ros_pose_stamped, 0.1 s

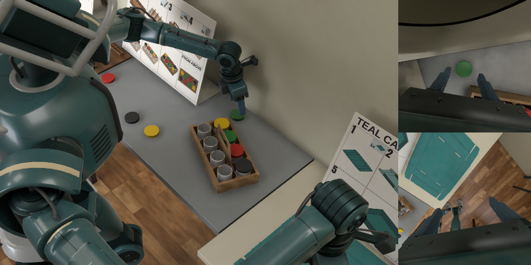R 500 -344 343, 0 0 -100, 0 -100 0, 110. L 485 393 55, 19 5 -98, 25 -97 0, 62. Base. Camera 269 -727 1124, 6 68 -73, 100 -8 1
right_pose: {position: {x: 0.5002, y: -0.3441, z: 0.3431}, orientation: {x: -1.000, y: 0.001, z: 0.000, w: 0.000}}
right_gripper: {position: 0.1100}
left_pose: {position: {x: 0.4850, y: 0.3931, z: 0.0547}, orientation: {x: -0.987, y: -0.127, z: -0.096, w: 0.011}}
left_gripper: {position: 0.0622}
base: {forward: 0.0000, left: 0.0000, turn_left: 0.000}

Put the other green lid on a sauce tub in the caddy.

right_pose: {position: {x: 0.5001, y: -0.3442, z: 0.3431}, orientation: {x: -1.000, y: 0.001, z: 0.000, w: 0.000}}
left_pose: {position: {x: 0.4859, y: 0.3936, z: 0.0467}, orientation: {x: -0.987, y: -0.128, z: -0.097, w: 0.011}}
